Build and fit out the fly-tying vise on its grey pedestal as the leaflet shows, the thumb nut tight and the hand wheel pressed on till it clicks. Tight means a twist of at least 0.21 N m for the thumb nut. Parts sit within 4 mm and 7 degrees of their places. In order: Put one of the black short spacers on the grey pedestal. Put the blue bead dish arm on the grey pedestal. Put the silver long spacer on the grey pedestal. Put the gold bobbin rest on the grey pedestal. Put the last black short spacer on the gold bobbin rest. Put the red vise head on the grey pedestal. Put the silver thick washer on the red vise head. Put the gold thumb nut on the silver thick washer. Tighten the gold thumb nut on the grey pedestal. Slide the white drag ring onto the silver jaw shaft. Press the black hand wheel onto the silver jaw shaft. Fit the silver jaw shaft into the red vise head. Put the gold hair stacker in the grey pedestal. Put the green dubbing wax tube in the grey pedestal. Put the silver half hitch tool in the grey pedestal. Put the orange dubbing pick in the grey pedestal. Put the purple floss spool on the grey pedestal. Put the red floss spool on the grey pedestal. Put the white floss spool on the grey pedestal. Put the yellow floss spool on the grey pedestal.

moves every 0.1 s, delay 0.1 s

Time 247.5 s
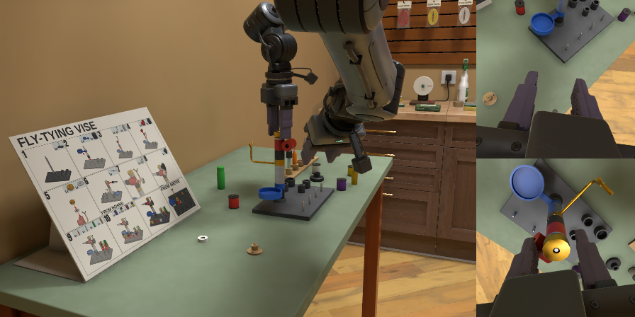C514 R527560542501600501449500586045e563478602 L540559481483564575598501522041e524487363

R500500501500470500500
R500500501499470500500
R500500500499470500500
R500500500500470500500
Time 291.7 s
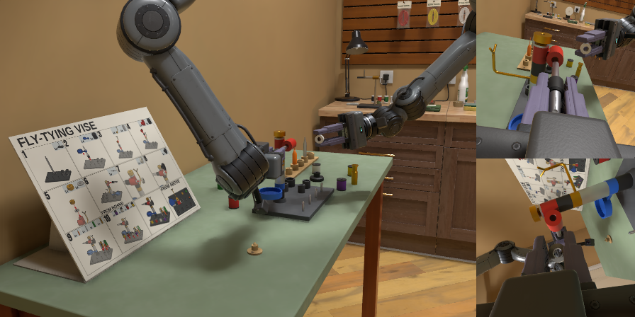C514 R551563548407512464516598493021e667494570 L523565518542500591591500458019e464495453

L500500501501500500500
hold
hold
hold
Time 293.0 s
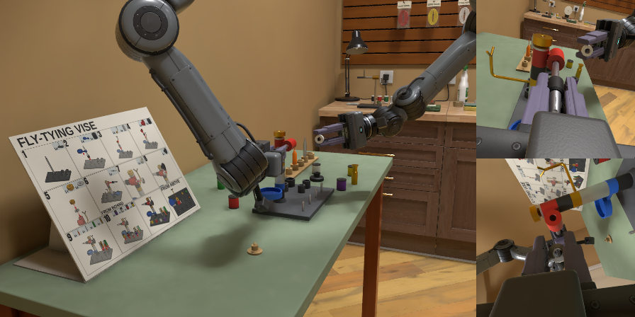C514 R551563548407512464516598493021e667494570 L524565522542500591591500458019e463495455

L501500502
L501500502
L501500502
L501500502
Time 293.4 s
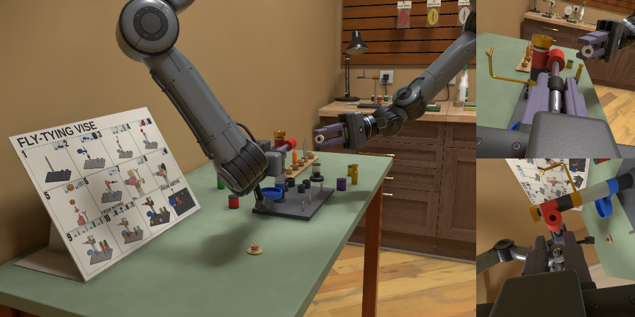C514 R551563548407512464516598493021e667494570 L524565522542500591591500458019e463495455

L501500502
L502500504
L503499505
L503499505
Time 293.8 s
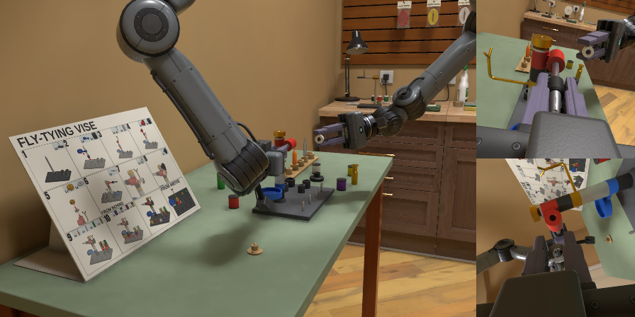C514 R551563548407512464516598493021e667494570 L525565524542500591591500458019e463495456

L502500505
L502500505
L503499505
L503499505
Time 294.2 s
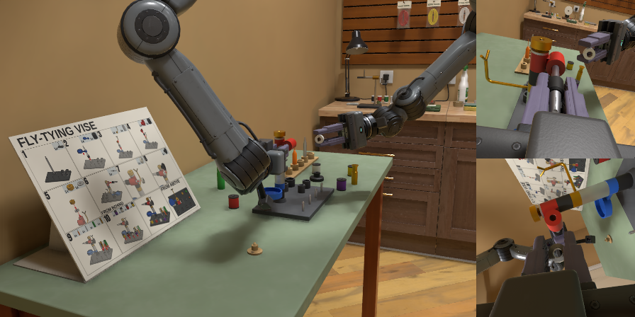C514 R551563548407512464516598493021e667494570 L526565526542500591591500458019e463496457

L503500505
L503500505
L503500506
L502499506
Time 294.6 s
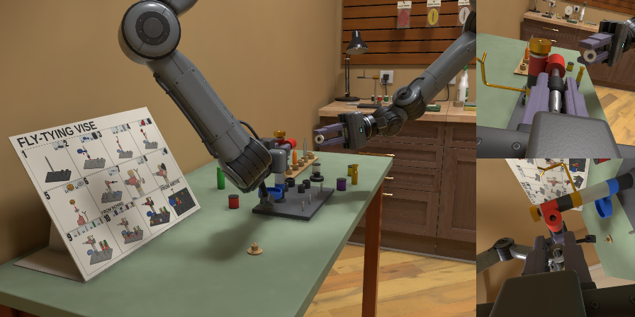C514 R551563548407512464516598493021e667494570 L527565528542500591591500458019e463496458

L502499505
L502500505
L502500505
L502500505
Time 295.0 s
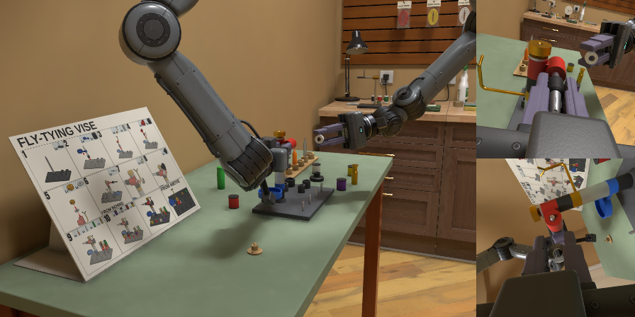C514 R551563548407512464516598493021e667494570 L528565531542500591591500458019e463497459

L502500505
L502499505
L502499504
L501500503
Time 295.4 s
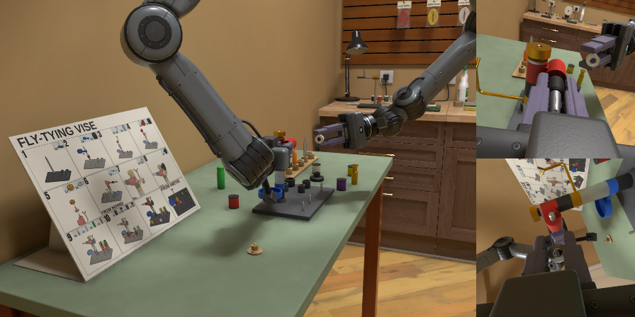C514 R551563548407512464516598493021e667494570 L529565533542500591591500458019e463497460

hold
L500500502
hold
L500500501
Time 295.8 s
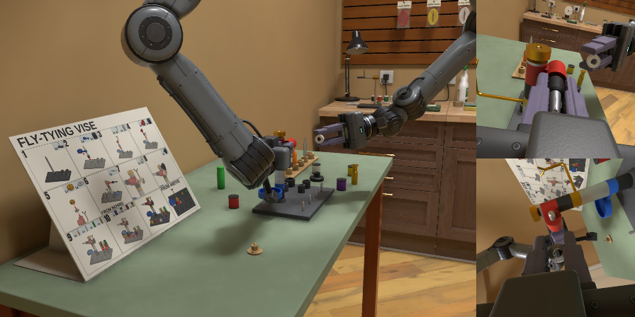C514 R551563548407512464516598493021e667494570 L529565534542500591591500458019e464498460

L500500501
hold
L500499501
L501499502
hold
